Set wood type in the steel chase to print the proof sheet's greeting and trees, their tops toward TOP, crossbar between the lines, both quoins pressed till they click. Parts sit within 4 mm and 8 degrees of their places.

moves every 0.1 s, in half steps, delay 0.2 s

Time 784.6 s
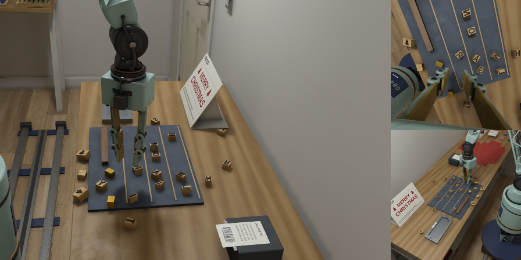C530 R465676516500600499597500476040e421483501

B500500576
B500500571
B500500564
B500500557
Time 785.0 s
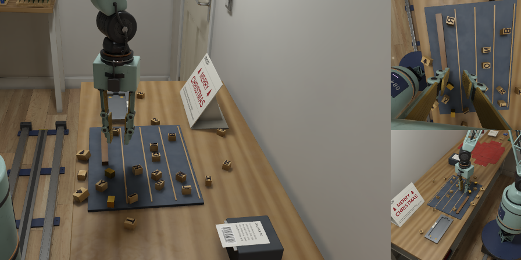C530 R454676540501600499600499499040e414483516

B500500548
B500500538
B500500527
B500500516
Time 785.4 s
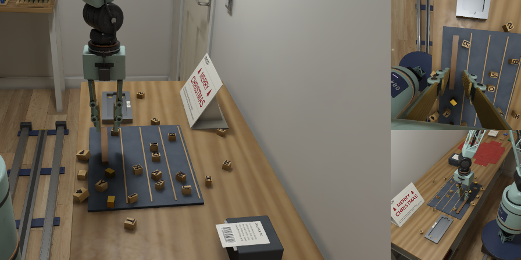C530 R444676554501600499599499513040e407483526

hold
hold
hold
hold
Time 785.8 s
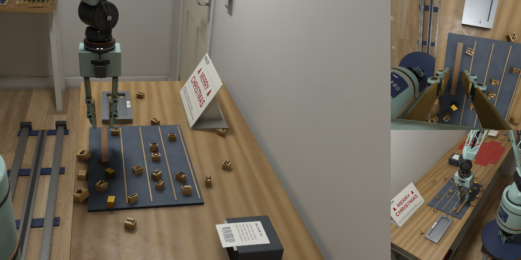C530 R440676559500600500598500518040e405483528

hold
R500508500e500508500
R500524500e500524500
R500540500e500540500
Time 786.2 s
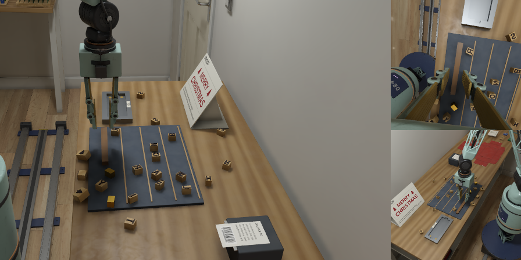C530 R440676559500600500598500518040e405482528

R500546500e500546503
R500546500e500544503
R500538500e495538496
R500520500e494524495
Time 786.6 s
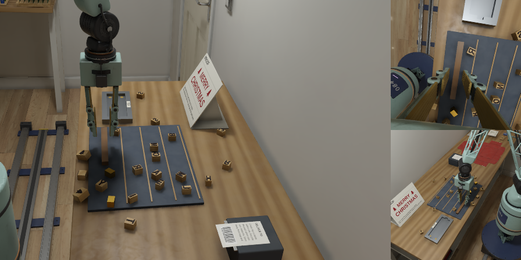C530 R440684559500600500598500518040e406489529

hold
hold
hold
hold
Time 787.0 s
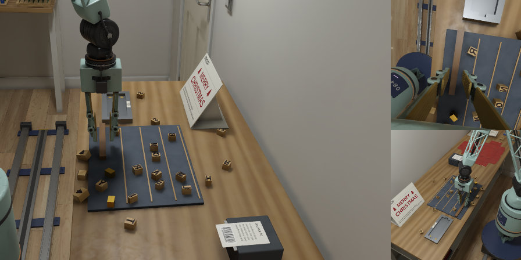C530 R440688559500600500598500518040e405495528

R499498504
R497496513
R491498534
R487500551
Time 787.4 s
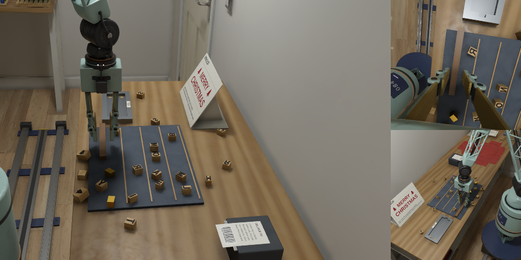C530 R440687559500600500598500518040e405495528

R487504551500502500500
R491504536
R496504520
hold
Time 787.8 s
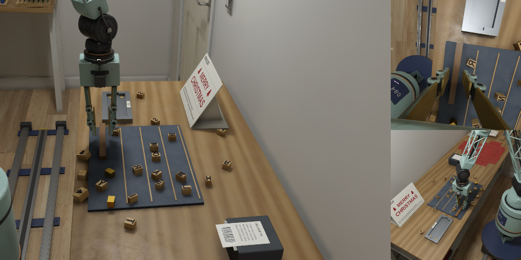C530 R438687567501600499598500518040e403496533

hold
hold
R502502488
R502504478
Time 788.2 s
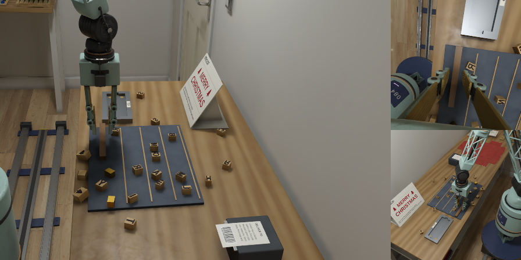C530 R438688570500600500598500517040e403496535

R504506473
R505506475500500500491
R503514484
R499520494
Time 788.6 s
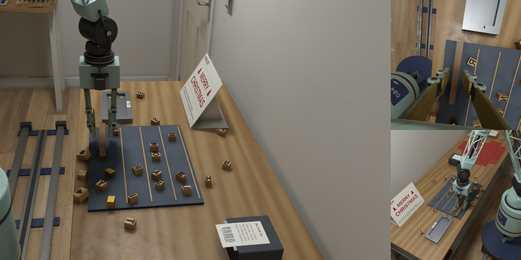C530 R438689566500600500598500518040e404496533

R500524500
R500520500
R500512500
R502506501500500500482
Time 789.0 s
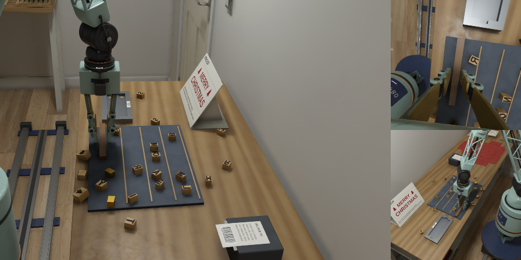C530 R438693564500600500598500518031e408498535

hold
R502504501
hold
hold
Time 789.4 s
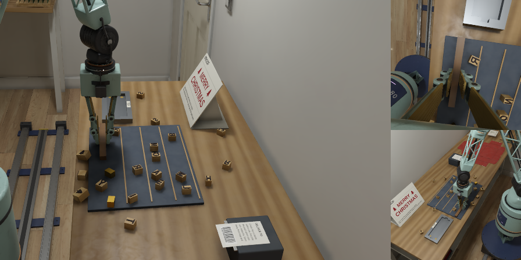C530 R439694565500600500598500518019e409499536

hold
R500502500500500500490
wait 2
R500492500
R499482502
R500466510
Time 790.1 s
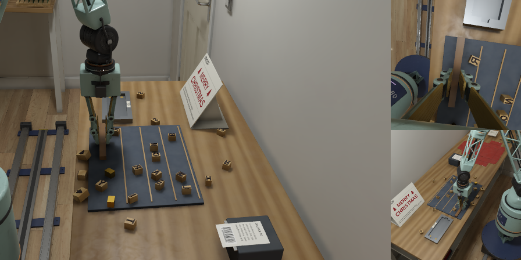C530 R439694565500600500598500518019e409499537

R501460524
R501464555
R505478589502500501500
R506490616
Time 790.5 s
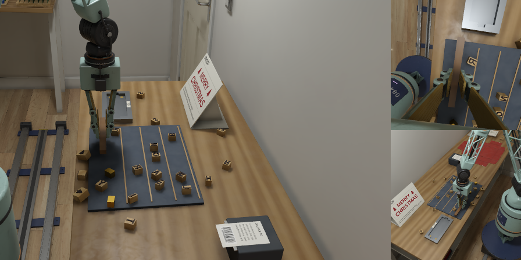C530 R438688567500600500598500518019e404496533

R506498629504500501500
R505500636507500501500
R505500636
R505500636509500502500
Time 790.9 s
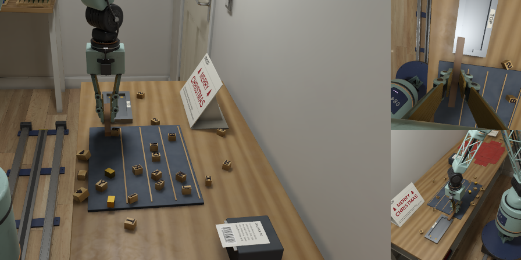C530 R440685588500600499598500517019e402499543

R504500632509500502500
R503504616
R504512593
R503516559507500501500
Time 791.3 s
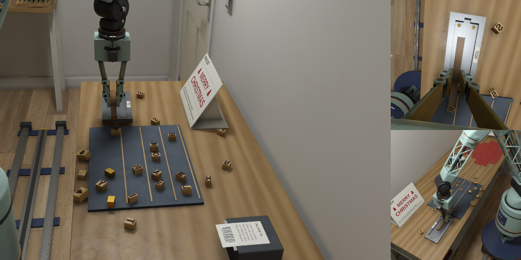C530 R440685616500600500599500517019e403505557

R502514530
R499508507
hold
hold
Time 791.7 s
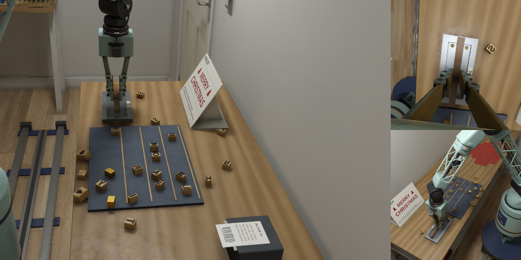C530 R441687630499600502599501517019e404510565

hold
R500508500
R501516498
R501518498
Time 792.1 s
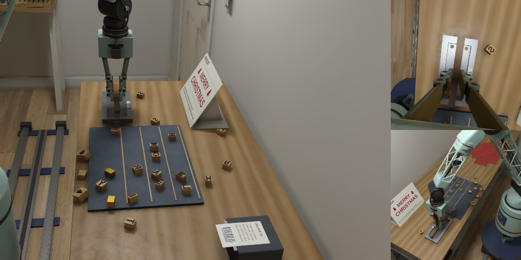C530 R441688630499600504599500517019e404510565

R501514498
R500508497
R501504496
R501502493
